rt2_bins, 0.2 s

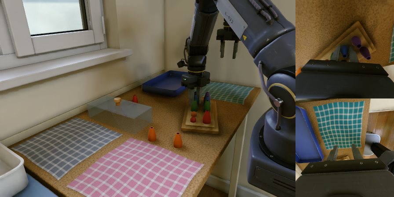R 442 -330 191, 0 0 -100, -99 -14 0, 45. L 449 -56 45, 0 0 -100, -29 -96 0, 27. Base. Camera 24 669 397, 64 -67 -37, -73 -68 -4

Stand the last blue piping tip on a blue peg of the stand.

0 128 128 128 128 128 128 152 128 128 132 128 128 128 200 128 128 128
